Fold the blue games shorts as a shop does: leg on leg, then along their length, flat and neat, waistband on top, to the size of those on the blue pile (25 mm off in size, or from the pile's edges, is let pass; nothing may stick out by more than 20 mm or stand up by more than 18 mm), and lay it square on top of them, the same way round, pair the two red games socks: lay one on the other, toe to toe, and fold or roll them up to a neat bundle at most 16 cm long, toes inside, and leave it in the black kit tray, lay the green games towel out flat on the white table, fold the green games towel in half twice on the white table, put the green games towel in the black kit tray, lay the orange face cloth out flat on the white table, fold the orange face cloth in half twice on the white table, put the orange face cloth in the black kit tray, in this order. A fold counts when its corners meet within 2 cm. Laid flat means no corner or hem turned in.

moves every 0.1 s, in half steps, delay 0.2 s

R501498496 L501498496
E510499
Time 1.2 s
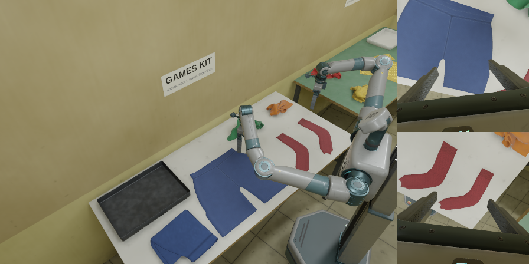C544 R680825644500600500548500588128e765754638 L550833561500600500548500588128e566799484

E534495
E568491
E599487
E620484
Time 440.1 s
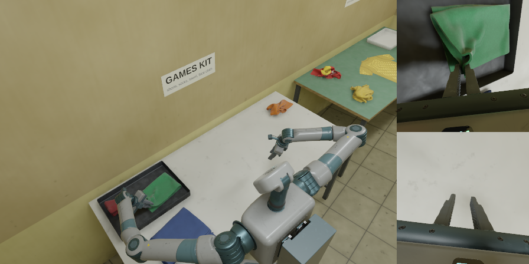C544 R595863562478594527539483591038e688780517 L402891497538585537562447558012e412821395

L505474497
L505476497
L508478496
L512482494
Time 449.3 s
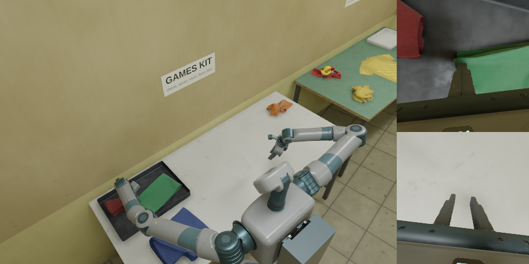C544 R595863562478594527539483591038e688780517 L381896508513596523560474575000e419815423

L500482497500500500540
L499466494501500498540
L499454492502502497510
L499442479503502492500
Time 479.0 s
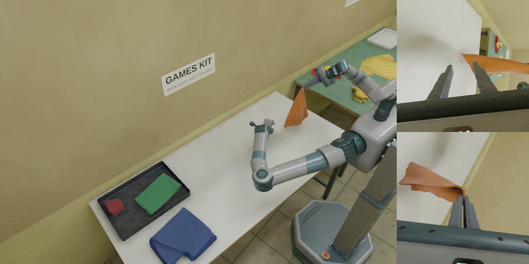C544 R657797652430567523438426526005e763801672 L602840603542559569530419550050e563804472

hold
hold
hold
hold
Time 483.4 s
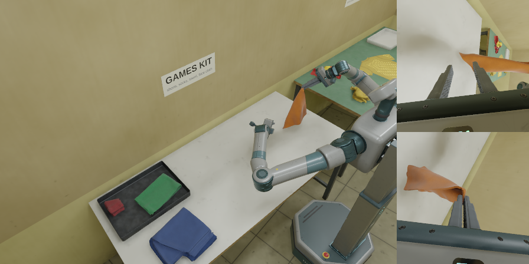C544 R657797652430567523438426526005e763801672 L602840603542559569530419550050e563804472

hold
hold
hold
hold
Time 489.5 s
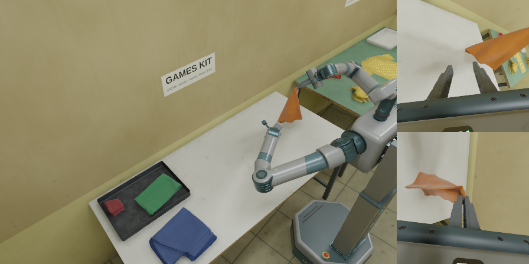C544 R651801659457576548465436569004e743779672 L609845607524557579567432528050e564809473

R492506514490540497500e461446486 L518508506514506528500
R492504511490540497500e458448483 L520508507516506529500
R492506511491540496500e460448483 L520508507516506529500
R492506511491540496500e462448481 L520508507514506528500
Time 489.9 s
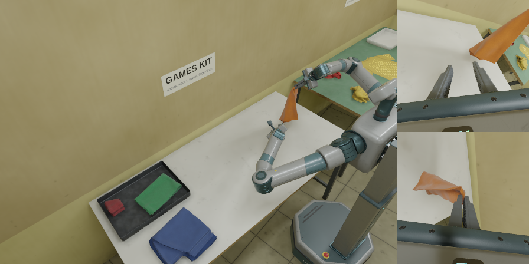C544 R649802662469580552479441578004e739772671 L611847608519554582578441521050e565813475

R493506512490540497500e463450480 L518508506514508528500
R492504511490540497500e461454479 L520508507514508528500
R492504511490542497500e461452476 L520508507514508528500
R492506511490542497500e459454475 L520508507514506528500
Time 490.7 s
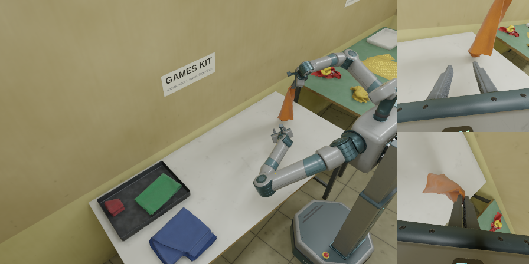C544 R645805666500587549519452586004e724753662 L617851611509543590595469505050e569825477

R491504508490540497500e457468468 L521506506513506530500
R490504507490540497500e455472467 L521508506514508528500
R490504507492538497500e453474465 L521506506514508525500
R494504505492534497500e461476469 L518506506512506524500
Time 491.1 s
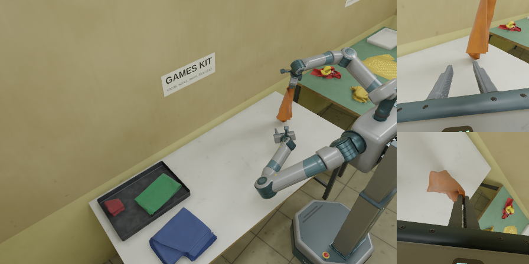C544 R643806668511589543536456582004e719748658 L620852612506538592599483500050e571830478

R495502504496524499500e469480475 L515504504508504519500
R498500503497516500500 L510502503506502512500
Re487492488
R504498501499504502500
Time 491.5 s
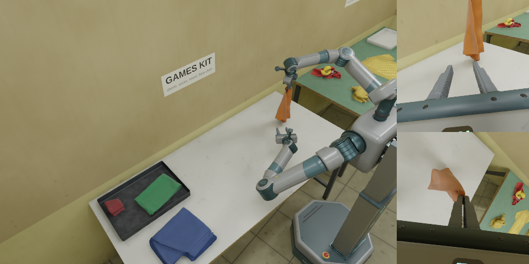C544 R641807669521591536551458575004e712743653 L622853613505532594600497496050e573834478

L503498500502500501500
hold
R503498500
hold
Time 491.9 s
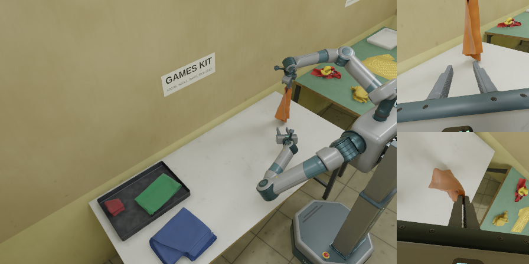C544 R641808669522591535554459574004e712742652 L623854613505531595600500495050e574835478

hold
hold
hold
hold
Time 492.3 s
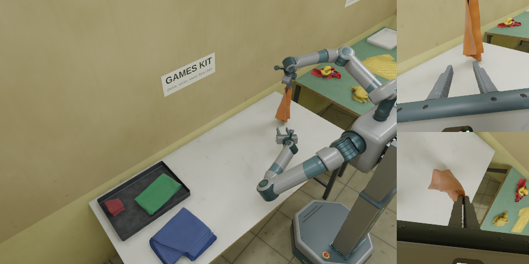C544 R641808669522591534554459574004e711742652 L623854613505531595600500495050e574835477

hold
hold
R504498498500502500500
hold
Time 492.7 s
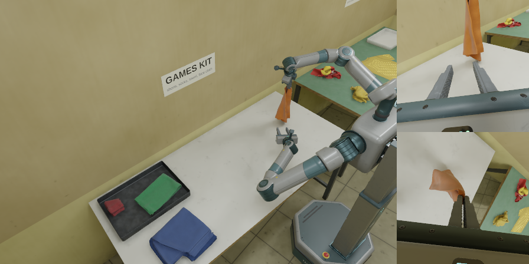C544 R641808669522591534554459574004e712742652 L623854613505531595600500495050e574835477

hold
R503498500500500500500
hold
hold
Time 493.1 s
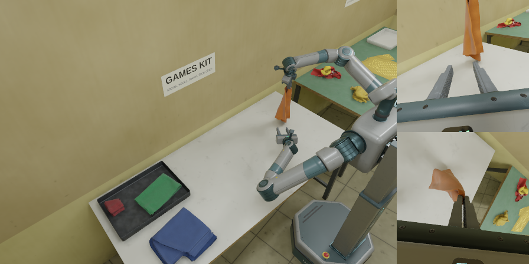C544 R641808669522591534554459574004e711742652 L623854613505531595600500495050e574835477

hold
hold
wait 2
L508500503500498500497
L512502507502496501500
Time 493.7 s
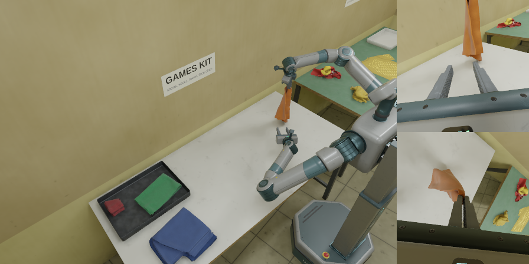C544 R641808669522591534554459574004e711742652 L623854613505531595600500495050e574835477

L521504516504492501497
L528508523506486502500
L535512533507482500497e548578553
L539514539509480502500e559588561
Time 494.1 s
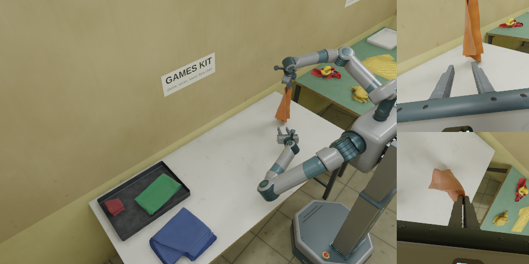C544 R641808669522591534554459574004e711742652 L625854615502529596600500498044e576839479

L539514541509478502497e569592561
L537514540510478503500e577592560
L535514541510476503497e583586559
L533514542512476501500
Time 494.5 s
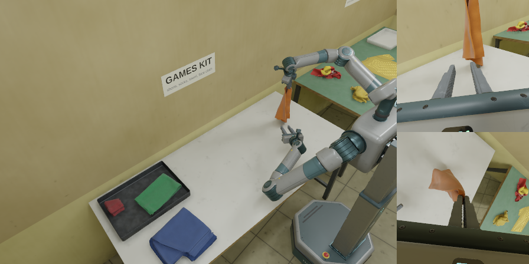C544 R641808669522591534554459574004e711742652 L631857622489524596599501511038e588857491

L531514543510476500497
L531516543509478502500
L528516543509478502500
L525516546509480502500
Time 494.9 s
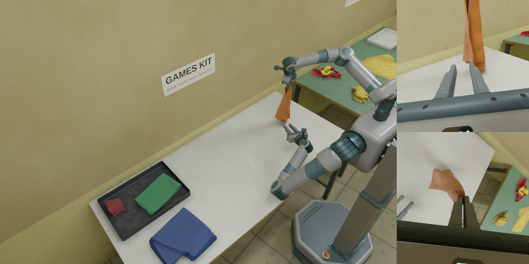C544 R641807669522591534554459574004e711742652 L636860629476518595597500524032e603869500

L521516553508482503500
L511516558508482503500e565528561
L503516562506482502503e558520563
L496514562506484502500e549514561
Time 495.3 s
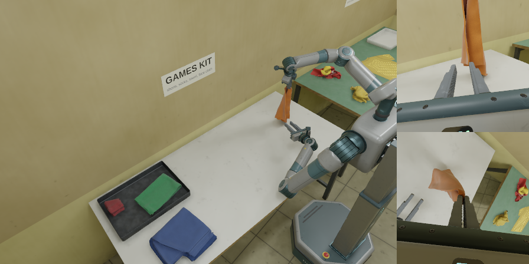C544 R641808669522591534554459574004e711742652 L639863638465513593594500535032e617877509

L490510560503488502497e533504557
L484508558e515496551
L481506553e501490543
L478506546e494488535
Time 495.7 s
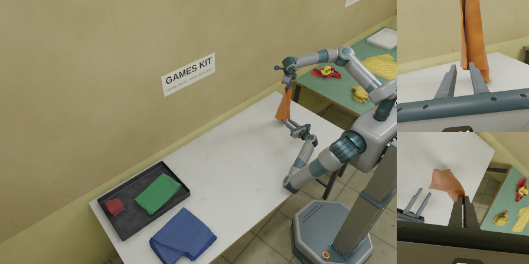C544 R641808669522591534554459574004e711742652 L638865649458510590591500542032e623879518

L482502534e491488528
L488500523
L492498511500500500503
hold
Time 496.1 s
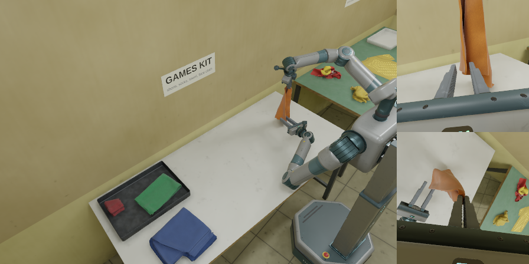C544 R641808669522591534554459574004e711742652 L635866656458511590590500543032e623877522

L500498500500500500497
hold
hold
hold
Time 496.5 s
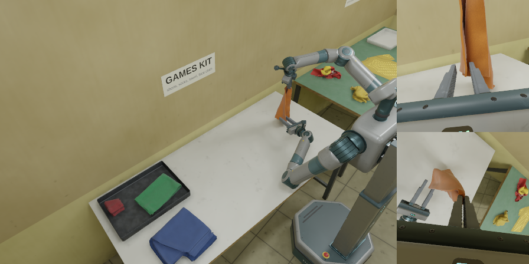C544 R641808669522591534554459574004e711742652 L634866657458511590590500543032e622877524

hold
L501498498500500500496
hold
L501498498500500500496
hold
L501498498500500500496
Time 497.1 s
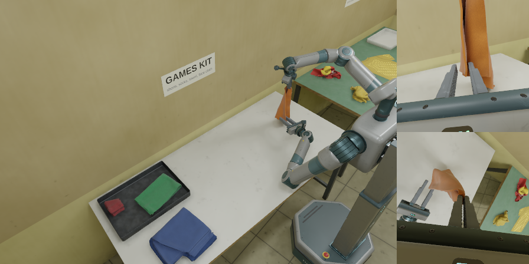C544 R641808669522591534554459574004e711742652 L634866657458511590590500543024e622877524

hold
L501498498500500500496
hold
L501498498502500501496
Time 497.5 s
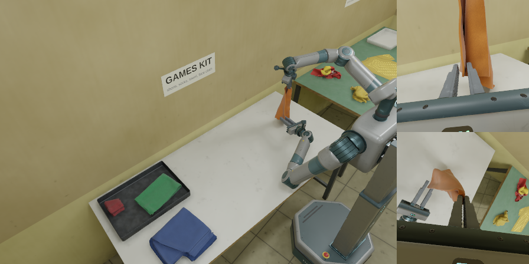C544 R641808669522591534554459574004e711742652 L634866657458511590590500543016e622877524

hold
L501498498500500500497
hold
L501496498500500500497
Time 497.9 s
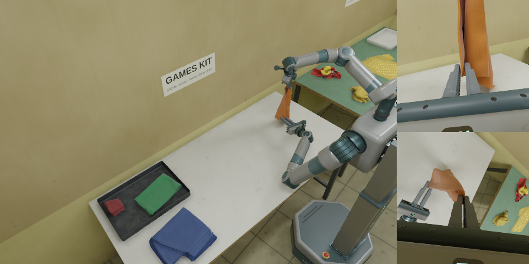C544 R641808669522591534554459574004e711742652 L634867657458510590590500543009e622877523

hold
L501498498500500500497
hold
hold
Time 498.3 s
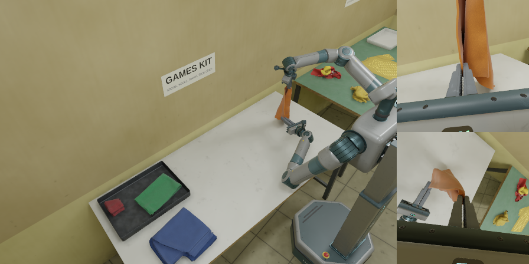C544 R641808669522591534554459574004e711742652 L634866657458511590590500543003e622877523

L501498498500500500506
hold
hold
hold
hold
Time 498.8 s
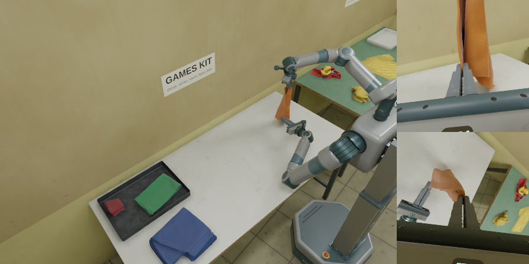C544 R641808669522591534554459574004e711742652 L634866657458511590590500543003e622877523

R501498498500498500500 L498496496499502502500
R501498498502494501500 L493494492496502505500
R500498500504486501500 L486490489493506510500
R499496502506478502500 L479486484488508513500
R499496504509472502500 L470482480483512520500
R498498506509468502500 L462478477480514523500
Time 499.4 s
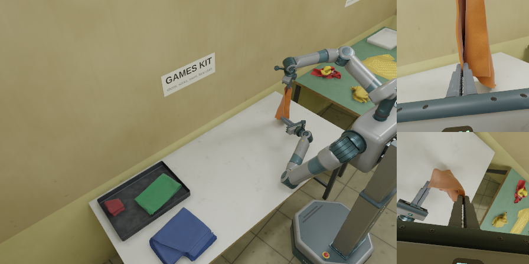C544 R641808669520591536550458576004e712741652 L632866656459512590591504541003e618875522

R496500505510464503500 L460474477478514523500e410444490
R495500506510464503500 L458472479478514523500e409438492
R495498506510464503500 L458472479478514523500e410434493
R495498506509464502500 L458472479477516525500
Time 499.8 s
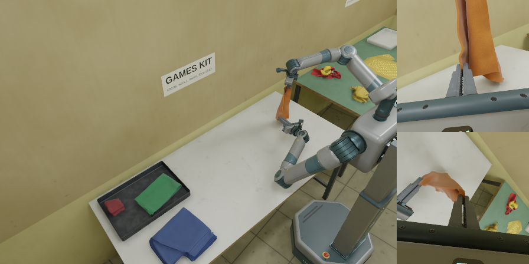C544 R640808670513589543538455581004e716741654 L627863653464516592592518534003e608869520

R495498506509462502500 L457470481477516525500
R494500508510462503500e530498513 L457466481477514525500
R494502508510462503500 L456464482477514525500
R494502508510462503500 L456462482477516525500
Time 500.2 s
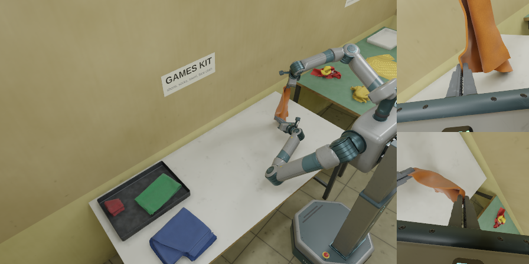C544 R639808672502587550521451585004e721740656 L620858649469524592591535522003e593858519

R494504508510460503500 L452458484477516525500
R493506510510460503500 L452456484477516525500
R492508511510460503500 L451454486475516527500
R493510512510460503500 L450452487475516527500
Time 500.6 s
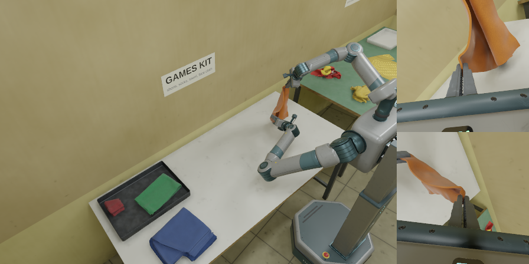C544 R638808674489583554502446584004e727740659 L612852647473531591586550509003e581845518

R492510511510460503500 L448450489475516527500e447392498
R490510513510460503500 L451452489474516525500
R492510511510460503500 L453452493474516525500
R492510511510460503500 L458456493475516524500
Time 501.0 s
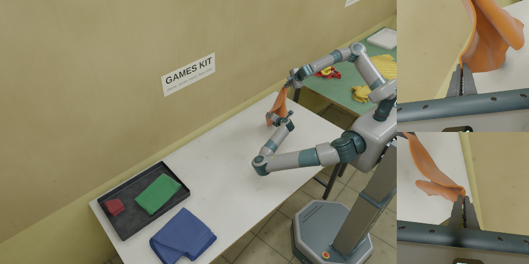C544 R635811676473579555481440578004e735743663 L602844645475541588576565491003e569824516

R493512510510460503500e540520517 L460458497477516525500
R493510510510462503500 L463460500477516525500
R493510510510464503500 L464462501478514523500
R493510510509466504500 L466464499479514522500
